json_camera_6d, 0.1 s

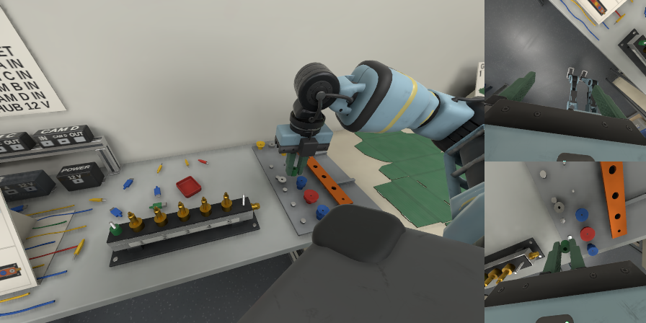R 133 21 481, 0 76 65, 99 -6 8, 17. L -400 155 53, 0 77 64, 77 -41 49, 110. Base. Head -40 40. Camera 444, 0 -77 -64
{"right": {"position": [0.133, 0.021, 0.481], "rotation": [-0.101, -0.645, 0.758, 0.995, -0.064, 0.079], "gripper": 0.017}, "left": {"position": [-0.400, 0.155, 0.053], "rotation": [-0.642, -0.493, 0.587, 0.766, -0.413, 0.492], "gripper": 0.110}, "base": [0.000, 0.000, 0.000], "head": [-0.696, 0.698]}

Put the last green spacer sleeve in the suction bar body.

{"right": {"position": [0.107, 0.011, 0.457], "rotation": [0.052, -0.643, 0.764, 0.999, 0.036, -0.038], "gripper": 0.009}, "left": {"position": [-0.400, 0.155, 0.053], "rotation": [-0.642, -0.493, 0.587, 0.766, -0.414, 0.492], "gripper": 0.110}, "base": [0.000, 0.000, 0.000], "head": [-0.695, 0.698]}
